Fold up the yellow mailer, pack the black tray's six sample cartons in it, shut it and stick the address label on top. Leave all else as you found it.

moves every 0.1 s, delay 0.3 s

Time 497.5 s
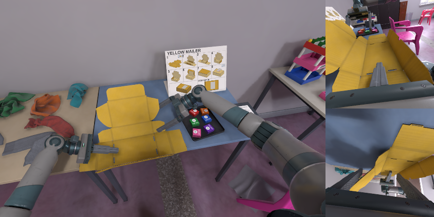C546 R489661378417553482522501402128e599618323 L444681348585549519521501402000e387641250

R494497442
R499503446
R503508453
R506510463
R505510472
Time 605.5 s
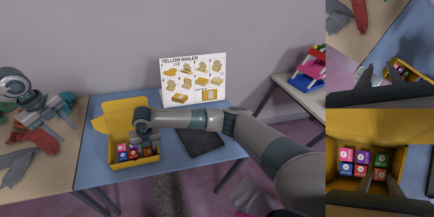C546 R482681344500600499597500524050e567611338 L406634339513599504552490585050e349539272

R501444500500499500500e500474515
R506442502501495502500e507471515
R514451506501490504500e519472512
R527461512501482507500
R540467519502473511500
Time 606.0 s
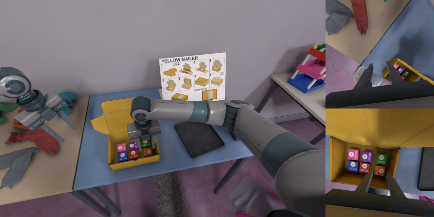C546 R482666344499600500597501525050e567606341 L406634339513599504552490585050e349539272

R552468524503465514500
R558467527503461516500 L502498500500499500500
R558465528503459516500 L505497503499496501500
R553466528504460516500 L509495508498491501500
R539471529505461515500 L515490517497482502500
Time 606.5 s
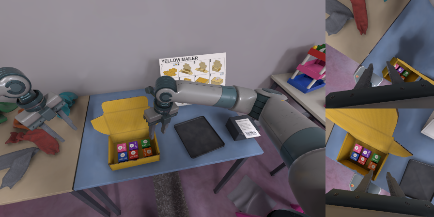C546 R499648353482598500576514563050e595591341 L406634339513599504552490585050e349540272

R522478530507463515500 L521486525495474503500
R502485533509464515500 L526483532494467504500e534485544
R489490536510466515500 L528484534494464505500e539483546
R481493536511467515500 L528484533494465504500e540485543
R480493533510469514500 L526485530494467504500e539488538
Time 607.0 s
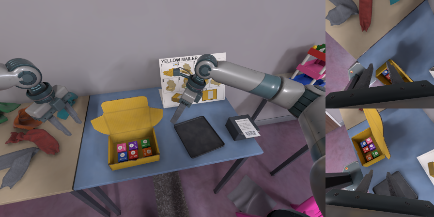C546 R514636366463593491529520594050e614584334 L412631346510600502530495595050e353537279

R484495525509476511500 L521487523496474503500
R489495517507484507500 L515490515497482502500
R494497508504491504500 L508494507499491501500
hold
hold
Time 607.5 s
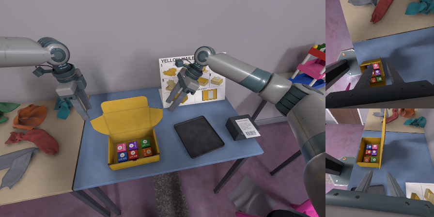C547 R507634380450585483479507597050e606586337 L423624360504600495479505598050e371530297

hold
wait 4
L499500498
R499499498
hold
hold
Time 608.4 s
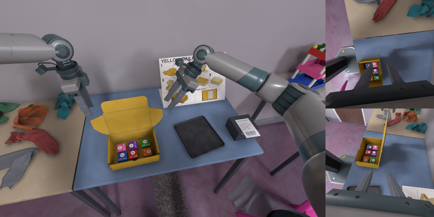C547 R506633381450585482475505597050e605586338 L424623361504600495476505597050e372530299

R500499499
hold
R499501499 L500501499
R497505498 L500505499
R493512496 L500514499
R488520495 L500524498
R485526493 L501532498e504517508
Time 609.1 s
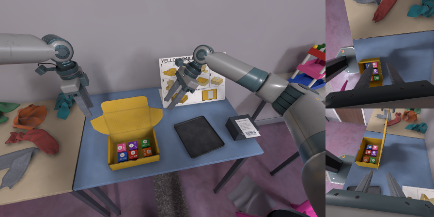C547 R506634381450585482475505597050e604587338 L424624361504600495476505597050e372530299

R483529492501500500500 L503535497501500500500
R484526492 L503531497
R488519494 L502522497
R492511496 L501512498
hold
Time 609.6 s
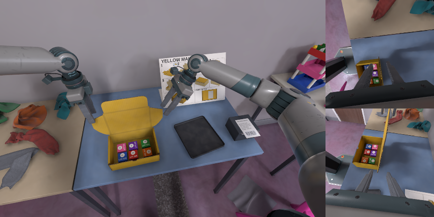C547 R500644379450585482475505597050e601593338 L425637360504600495476505597050e373537301

R499501498
hold
R501499499500500500460 L500499499500500500460
R500499499500500500460 L500499499500500500460
R500499499500500500460 L500499499500500500460
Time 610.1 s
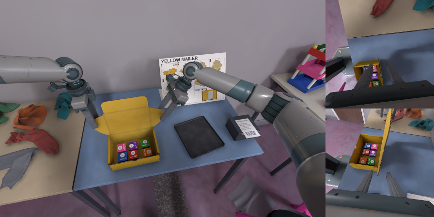C547 R497649378450585483475505597050e599595337 L425641360504600496476505597050e373539301

R500499499500500500480 L500499499500500500489
hold
hold
hold
hold
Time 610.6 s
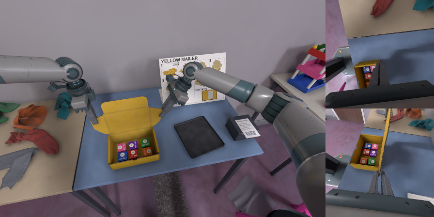C547 R497649378450585483475505597002e599595337 L425641360504600496476505597002e373539302

R500499499501502500500 L500499498501498500500
R500498498501505500500 L500499497501495500500
R500499496501509500500 L500499496500491501500
R500499493500513500500 L501499494500487501500
R501499490500519499500e516501492 L503499492500481501500e502496501
R501499488500523499500e517501491 L504499490500476501500e502494501
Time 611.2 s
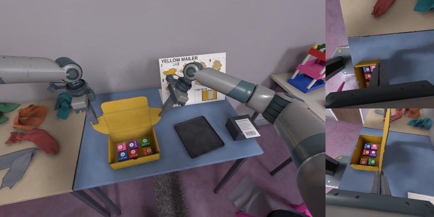C547 R497649378449585485479505598002e600595337 L425641360504600496473505596002e373539301

R500499487500527499500 L506499489499472501500e503493501
R498500486500530498500 L507499489499470501500
R496500485500532498500 L508499490499468501500
R495500485500532498500 L509499490499468501500
R493500486499531498500 L510499491499468501500
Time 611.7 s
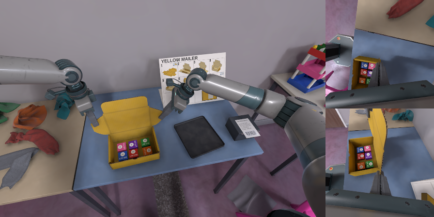C546 R497648373448585505517504599002e609596332 L427641356503600498439504579002e372536301

R492500487499531498500 L510499492499468501500e509494506
R491500488499531498500 L511499494499468501500
R490499488500532498500 L512499495499468501500
R489498490499532498500 L512499496498468501500
R488498492498531498500 L512498498497468501500
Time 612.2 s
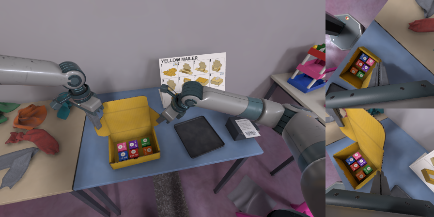C546 R495648368459586530562503578002e604603331 L431641353502600499409503540002e375532302

R487498493498531498500 L512498499498468501500e510505509
R487499493500532498500 L513499499499468502500e508507508
R488500492504531499500 L513500496503469502500
R489503490508529501500 L513503493507471502500
R493507487514522504500 L512507486515477503500e498502499
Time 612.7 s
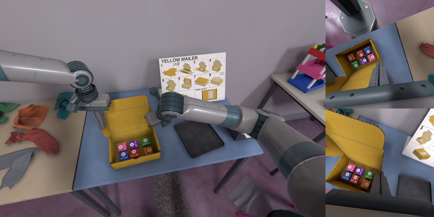C547 R490647364480588544592501539002e584612333 L437640353501600497400501491002e379532305

R497511483521515506500e487525483 L510511480521484504500e494510498
R501514482525507506500e502524480 L507514476525492505500e493518499
R503515483526502506500e510521479 L505516475526498505500e496527503
R506515486525497504500e518517481 L504517477524503506500e495542503
R507514488523493502500e522511484 L502517480521507507500e496549503
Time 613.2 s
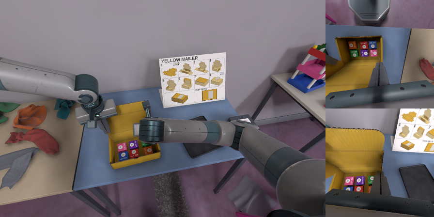C546 R487651359491573568600504509002e573623328 L441644348494597522408503461002e378534305

R507512491520492499500e522506489 L501515485517508507500e496550501
R506510494516492498500e511501494 L499512488512508507500e495544498
R505507496511494498500e513500495 L499509491508506505500
R503504498507496498500 L499506493504504503500
hold
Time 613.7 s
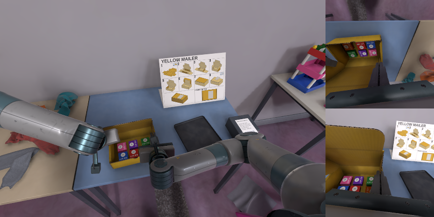C546 R489657355482547586598504518002e581627322 L442649341487585551405504470002e377549307

L500502497500501501500
R501500500 L500501498499501500500
hold
L501501498
L501501498499500499514
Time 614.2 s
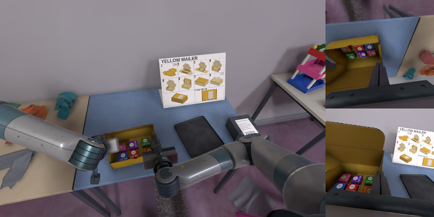C546 R490658354478540589597501524002e585628321 L442651339486581557403501474002e377558307

L501501498499500499512
L501502498
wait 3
L500501499
hold
L500499498499500500500
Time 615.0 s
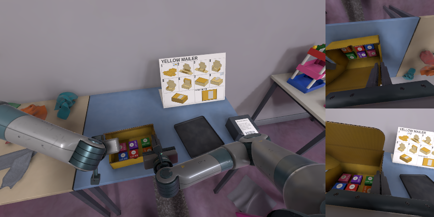C546 R490659354478541589597501523002e585627321 L442652339486581557403501475014e377558307

L502499492496500500500
L504498486493500499500
L503496479489500497500
L499495474487501496500
L488492474486502497500e478476482
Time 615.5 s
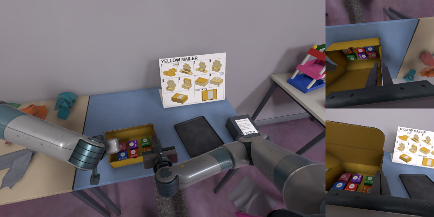C546 R490659354479541589597501523002e584628321 L442652337487584553403501474014e377557306

L479488478487504498534e474469476
L478481489488509500500e475464474
L483473500488517503540e476467474
L487463510488526506522
L490456516487533507500
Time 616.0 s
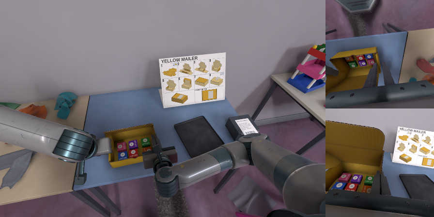C546 R490658354479541589597501523002e584627321 L437648328492593537402500479048e368546298

R501499499 L492455518486536507500e505439488
L496458519486537506500e511446493
L500464520487538504500
L507474521487540501500e507494505
L513482522486541499500e504525514
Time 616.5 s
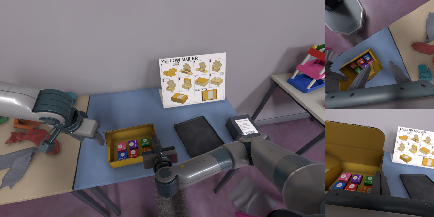C546 R490658354479541589597500523002e584628321 L432631334497598520404491528070e366524291

L518488522485544498500e507538522
L521490522485545497500e519531529
L523492521486543496500e529519532
L525493520488537497500
L532496517492527498500
